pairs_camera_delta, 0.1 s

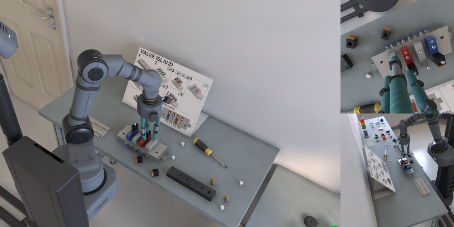R -94 88 1483, -7 72 69, -97 -21 11, 38. Base. Camera 2087, 7 -72 -69

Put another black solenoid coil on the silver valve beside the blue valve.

position x=+9 y=+46 z=-22 rotation rx=-0.9 ry=+7.3 rz=+7.3 | base forward=+0 left=+0 turn_left=+0.0
